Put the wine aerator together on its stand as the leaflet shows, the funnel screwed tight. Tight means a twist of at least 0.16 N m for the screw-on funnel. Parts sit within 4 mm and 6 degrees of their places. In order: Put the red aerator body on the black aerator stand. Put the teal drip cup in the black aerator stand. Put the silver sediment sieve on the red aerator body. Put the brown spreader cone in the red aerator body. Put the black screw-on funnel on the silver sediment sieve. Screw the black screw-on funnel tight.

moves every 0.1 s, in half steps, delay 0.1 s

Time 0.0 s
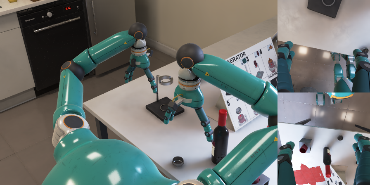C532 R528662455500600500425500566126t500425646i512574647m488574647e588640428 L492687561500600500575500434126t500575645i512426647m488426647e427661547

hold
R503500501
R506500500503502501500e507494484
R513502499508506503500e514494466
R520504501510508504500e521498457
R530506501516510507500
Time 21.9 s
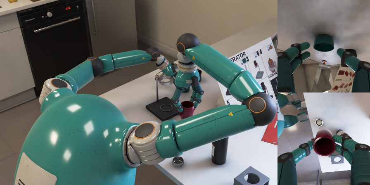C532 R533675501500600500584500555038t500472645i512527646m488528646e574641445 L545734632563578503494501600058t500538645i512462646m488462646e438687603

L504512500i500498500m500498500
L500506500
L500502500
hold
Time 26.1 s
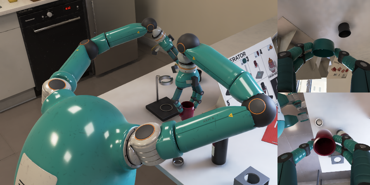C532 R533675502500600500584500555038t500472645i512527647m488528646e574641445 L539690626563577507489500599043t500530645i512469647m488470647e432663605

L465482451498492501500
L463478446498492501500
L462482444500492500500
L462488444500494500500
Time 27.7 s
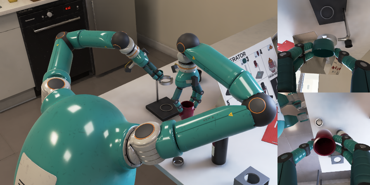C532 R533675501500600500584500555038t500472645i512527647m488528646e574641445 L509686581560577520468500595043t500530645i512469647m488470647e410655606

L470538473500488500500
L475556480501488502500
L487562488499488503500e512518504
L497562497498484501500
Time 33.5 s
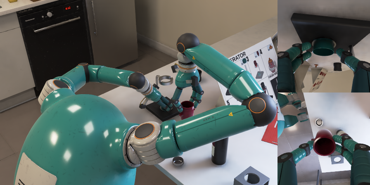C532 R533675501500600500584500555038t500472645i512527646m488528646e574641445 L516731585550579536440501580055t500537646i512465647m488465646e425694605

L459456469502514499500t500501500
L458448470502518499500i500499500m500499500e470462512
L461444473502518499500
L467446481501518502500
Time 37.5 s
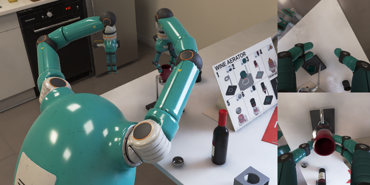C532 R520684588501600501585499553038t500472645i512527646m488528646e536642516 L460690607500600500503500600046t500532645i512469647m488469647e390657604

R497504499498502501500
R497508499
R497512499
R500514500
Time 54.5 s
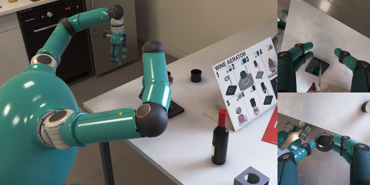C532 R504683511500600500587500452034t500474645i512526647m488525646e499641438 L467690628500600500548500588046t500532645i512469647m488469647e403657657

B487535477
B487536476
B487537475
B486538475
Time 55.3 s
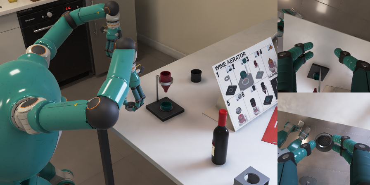C532 R481683521500600500579500439034t500474645i512526647m488525646e465641449 L462690642500600500560500580046t500532645i512469647m488469647e403657680

B485540473
B486540473
B486540473
B485540474
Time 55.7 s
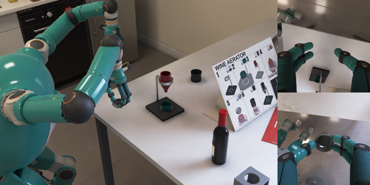C532 R468683527500600500574500433034t500474645i512526647m488525646e447641458 L459690650500600500567500574046t500532645i512469647m488469647e404657693

B485539474
B486539474
B486538474
B487537475
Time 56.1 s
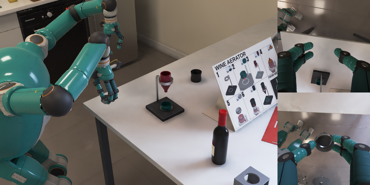C532 R457683535500600500568500427034t500474645i512526647m488525646e430641467 L458690658500600500573500569046t500532645i512469647m488469647e406657705

B487536476
B487534477
B488533478
B488532479
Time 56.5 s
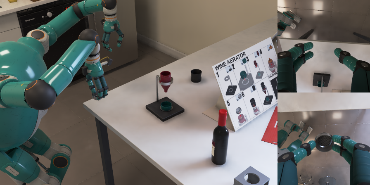C532 R447683543500600500563500422034t500474645i512526647m488525646e415641477 L457690665500600500578500563046t500532645i512469647m488469647e409657716

B489530480
B489528481
B490527482
B491525483
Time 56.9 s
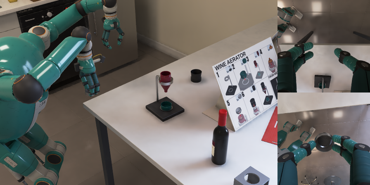C532 R439683551500600500557500418034t500474645i512526647m488525646e401641489 L457690672500600500582500558046t500532645i512469647m488469647e413657727

B492522485
B492520487
B493518488
B494516489
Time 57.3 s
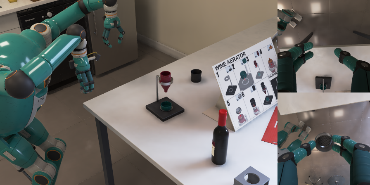C532 R434683556500600500554500416034t500474645i512525647m488525646e395641494 L457690676500600500584500554046t500532645i512469647m488469647e415657732

B495514491
B496511492
B496509494
B497506496
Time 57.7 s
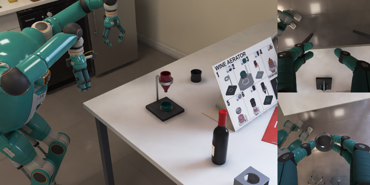C532 R431683559500600500551500414034t500474645i512525647m488525646e390641499 L457690679500600500585500552046t500532645i512469647m488469647e417657736

B499504498
hold
B500501498
B501503496
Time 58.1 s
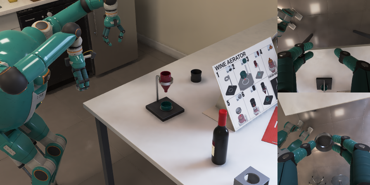C532 R430683560500600500551500414034t500474645i512525647m488525646e388641500 L457690680500600500586500551046t500532645i512469647m488469647e417657737

B501506494
B502509492
B503512490
B504514487
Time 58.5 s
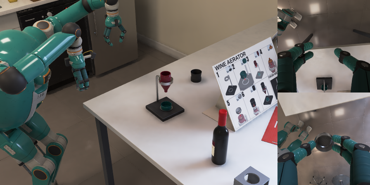C532 R429683561500600500549500413034t500474645i512525647m488525646e387641501 L459690680500600500587500550046t500532645i512469647m488469647e420657738

B504515485
B505517483
B505520481
B506522479
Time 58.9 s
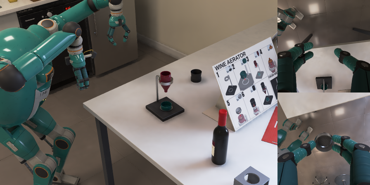C532 R429683563500600500545500410034t500474645i512525647m488525646e383641507 L465690680500600500589500545046t500532645i512469647m488469647e431657741

B507524477
B507526475
B508527473
B508529472
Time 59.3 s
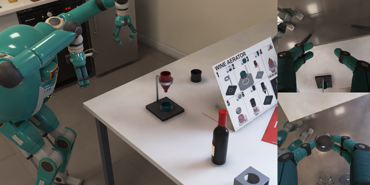C532 R430683566500600500539500408034t500474645i512525647m488525646e381641512 L473690681500600500592500540046t500532645i512469647m488469647e440657743

B509531470
B509532469
B510533468
B510535466
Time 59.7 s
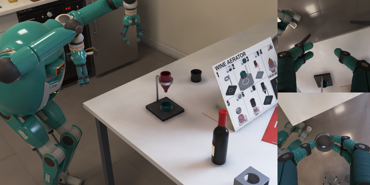C532 R430683571500600500529500404034t500474645i512525647m488525646e376641523 L485690680500600500595500530046t500532645i512469647m488469647e462657746

B511536465
B511537464
B511537464
B511538463
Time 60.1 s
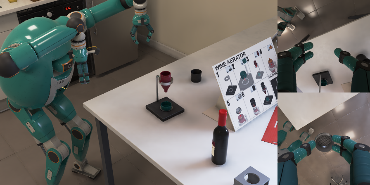C532 R431683575500600500520500402034t500474645i512525647m488525646e373641531 L496690679500600500598500521046t500532645i512469647m488469647e477657746

B511539462
B511539462
B512539462
B512540462
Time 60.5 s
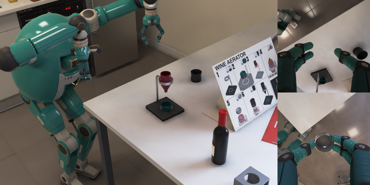C532 R433683580500600500509500400034t500474645i512525647m488525646e370641543 L509690676500600500600500509046t500532645i512469647m488469647e498657745

B512540461
B512539461
B511539462
B511538463
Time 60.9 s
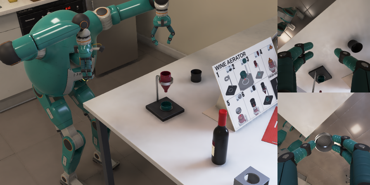C532 R436683584500600500497500400034t500474645i512525647m488525646e368641555 L523690670500600500600500498046t500532645i512469647m488469647e519657740

B511538463
B511537464
B511536465
Rt500510497i500490497 B510535466
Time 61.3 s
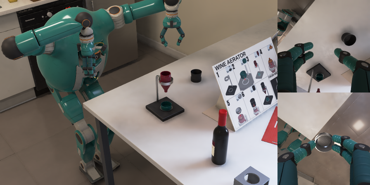C532 R438683588500600500486500401034t500474645i512525647m488525646e368641567 L535690664500600500599500486046t500532645i512469647m488469647e539657734

B510534467
B509533468
B509532469
B509530471
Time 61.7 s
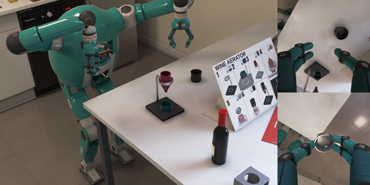C532 R442683592500600500474500403034t500474645i512525646m488525646e370641581 L546690657500600500597500475046t500532645i512469647m488469647e560657725

B508528473
B507526474
B507525476
B506523478
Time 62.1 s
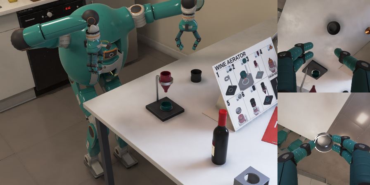C532 R444683594500600500467500405034t500474645i512525646m488525646e371641587 L553690651500600500595500468046t500532645i512469647m488469647e570657719

B506521480
B505519482
B505516484
B504514486
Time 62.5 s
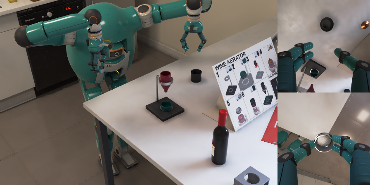C532 R446683596500600500462500408034t500474645i512525646m488525646e373641593 L558690646500600500593500462046t500532645i512469647m488469647e580657713

B503512489
B502510491
B502507493
B501505495
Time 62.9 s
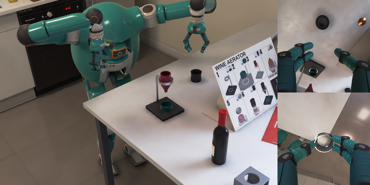C532 R447683597500600500458500409034t500474645i512525646m488525646e374641597 L561690643500600500591500459046t500532645i512469647m488469647e585657709

hold
hold
hold
hold
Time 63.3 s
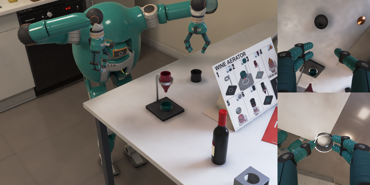C532 R448683598500600500457500409034t500474645i512525646m488525646e375641598 L562690642500600500591500458046t500532645i512469647m488469647e586657708

hold
hold
L504500500500498500500
L511500500500494500500i500501500m500501500e499492507
L522502500500490500500t500499500
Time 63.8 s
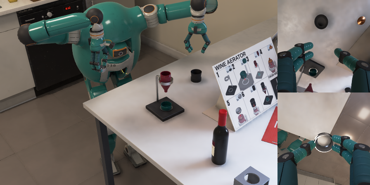C532 R448683598500600500457500409034t500474645i512525646m488525646e374641598 L562690642500600500591500459046t500532645i512469647m488469647e586657708

L532502500500484500500
L547504498500478500500
L555512497500474500500i500501500m500501500
L555516497500472500500t500499500
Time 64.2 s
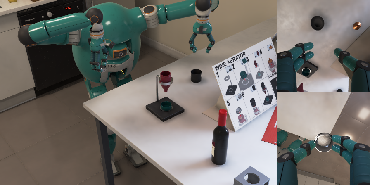C532 R448683598500600500458500409034t500474645i512525646m488525646e375641598 L569691642500600500595500470044t500531645i512470647m488470647e587657711

L553518498499472498500
L553522498499472498500t500496499i500503499m500504499
L553526498500472500500t500499500i500501500m500501500
L551528497500472500500t500497499i500503499m500504499
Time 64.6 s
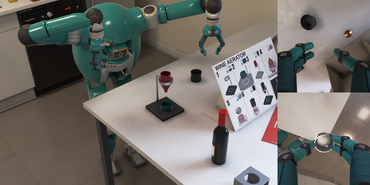C532 R448683598500600500458500409034t500474645i512525646m488525646e375641598 L581695642500600500600500490042t500530645i512471647m488471647e587658713

L549528498499472498500t500501500i500500501m500501500
L547532498500472500500t500500501m500499500
L547534498500472500500t500501501i500500501m500499500
L546534497499472498500t500499500
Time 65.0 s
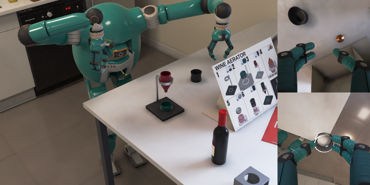C532 R448683598500600500457500409034t500474645i512525646m488525646e375641598 L592701641500600500599500512039t500529645i512472647m488473646e587660714

L543536495499472498500t500499500i500502499
L542538496500474500500m500501500
L542544496500476500500m500499500
L542552496499478498500t500497500i500503500m500502500
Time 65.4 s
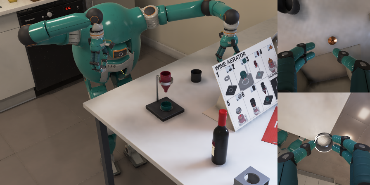C532 R448683598500600500457500409034t500474645i512525646m488525646e375641598 L602709640500600500595500532038t500528645i512474646m488473646e588663713

L537560496499480498500t500498500i500501500
L529556497500484500500t500497500i500502500
L523546497500486500500t500500501i500499500
L516532498499490498500t500501500
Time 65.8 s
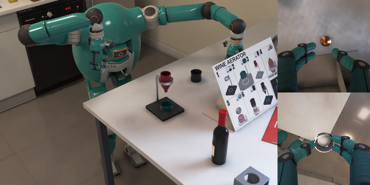C532 R448683598500600500458500409034t500474645i512525646m488525646e375641598 L610721639500600500589500546034t500526645i512475646m488474646e588667711

L508520499t500501500i500499500
L504508500500498500500
hold
L500500500
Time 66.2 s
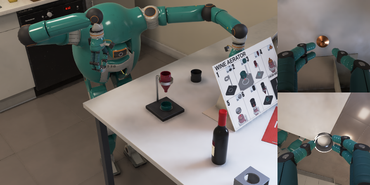C532 R448683598500600500458500409034t500474645i512525646m488525646e375641598 L612726639500600500586500551035t500527646i512475646m488475646e588669710

hold
Lt500499500
L500502500t500496499i500503500m500502500
L500506500t500498500m500503500
L500514500t500497499i500502500m500502500
L500520500t500498500i500502500m500502500
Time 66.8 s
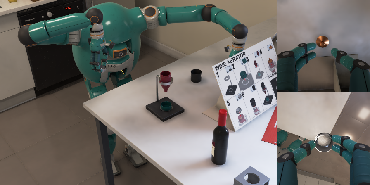C532 R448683598500600500458500409034t500474645i512525646m488525646e375641598 L612727639500600500586500551031t500524645i512476646m488476646e588669710

L500526500i500501500m500501500
L500530500t500496499i500504499m500503499
L500528500t500501500i500500501m500499500
L498522501t500498500i500502500m500502500
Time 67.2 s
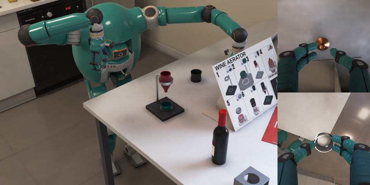C532 R448683598500600500458500409034t500474645i512525646m488525646e375641598 L612732639500600500586500551026t500522645i512478646m488478646e588671710

L499516498t500499501i500502501
L500510500t500498501i500503500m500504501
L500504500t500499500m500501500
Lt500495498i500505498m500504499
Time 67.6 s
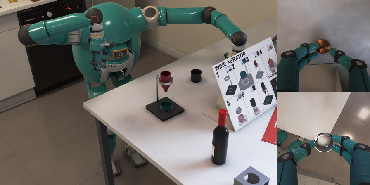C532 R448683598500600500458500409034t500474645i512525646m488525646e375641598 L612736639500600500586500551023t500520645i512481647m488480646e588673710

L500500500t500499500i500501500m500501500
hold
Lt500498501i500502501m500502501
Lt500499500i500501500m500501500
L501502502t500495499i500504499m500504499
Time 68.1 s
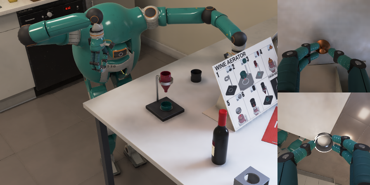C532 R448683598500600500458500409034t500474645i512525646m488525646e375641598 L612736639500600500586500551019t500518645i512483647m488482647e588673710

Lt500495500i500505500m500505500
hold
Lt500496500i500504500m500504500
Lt500496500i500505500m500505500
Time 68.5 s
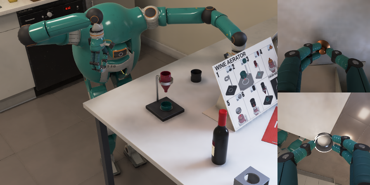C532 R448683598500600500458500409034t500474645i512525646m488525646e375641598 L612736639500600500586500551009t500513645i512487647m488486647e588673710

Lt500496500i500505500m500505500
Lt500498500i500505500m500505500
Li500501499m500501499
Lt500496498i500503498m500503498
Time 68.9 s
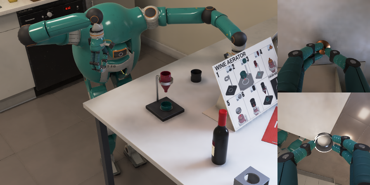C532 R448683598500600500458500409034t500474645i512525646m488525646e375641598 L612736639500600500586500551002t500510646i512491647m488491647e588673710

Lt500493496i500505497m500505497
Lt500492496i500507497m500506497
hold
Lt500496499i500504499m500503499
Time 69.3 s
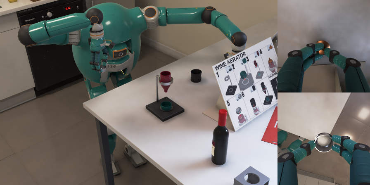C532 R448683598500600500458500409034t500474645i512525646m488525646e375641598 L612736639500600500586500551000t500508644i512492646m488492646e588673710

hold
hold
L500494500
L500486500
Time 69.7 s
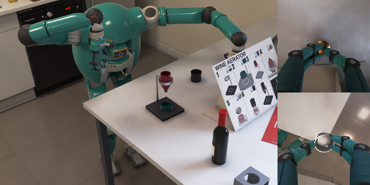C532 R448683598500600500458500409034t500474645i512525646m488525646e375641598 L612736639500600500586500551000t500508645i512492646m488491646e588673710

L500472500
L498460501
L497448499
L493442499
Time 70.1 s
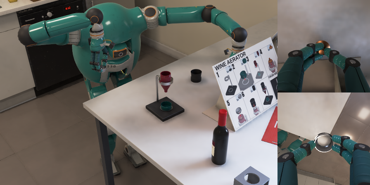C532 R448683598500600500458500409034t500474645i512525646m488525646e375641598 L612729639500600500586500551000t500508645i512492646m488491646e588671710

L481440497500498500500
L469444493
L457446489
Ri500492498 L449448486
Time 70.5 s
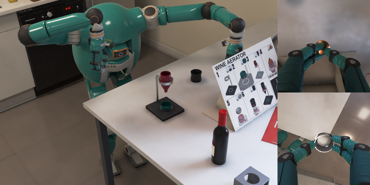C532 R448683598500600500458500409034t500474645i512525646m488525646e375641598 L607717638500600500586500551000t500508645i512492646m488491646e588667710

L444450484
L441454483
L442456480501498502500
L444458479
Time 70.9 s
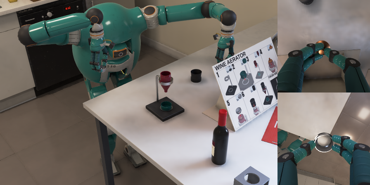C532 R448683598500600500458500409034t500474645i512525646m488525646e375641598 L595706635501600500586500552000t500508645i512492646m488491646e587664708

L446460479
L447462476500498500500
L449462475e492482469
L449464475e489470472
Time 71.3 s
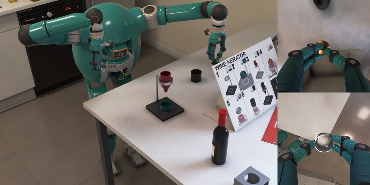C532 R448683598500600500457500409034t500474645i512525646m488525646e375641598 L583697630500600500585500553000t500508645i512492646m488491646e586662702

Re500502500 L446464474e486462471
L446466472
L445468470e483472464
Re498496501 L443458467498498501500e478454468
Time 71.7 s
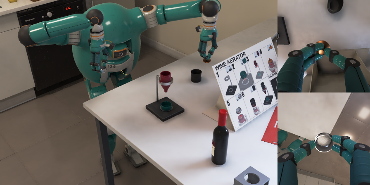C532 R448684598500600500457500409034t500474645i512525646m488525646e375642598 L571690624500600500585500553000t500508645i512492646m488491646e583656695

L444468469e476458467
L444476469e474472461
L443464465498498501500e470464463
Re499496503 L443474465e469466461
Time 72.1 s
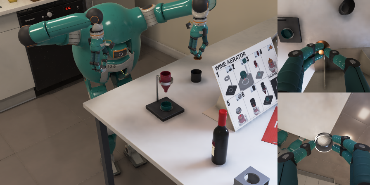C532 R448683598500600500458500409034t500474645i512525646m488525646e375642598 L559683617500600500584500554000t500508645i512492646m488491646e578647687

L444478462e467466461
L444484462
L446490463e463476461
L446492461500498500500
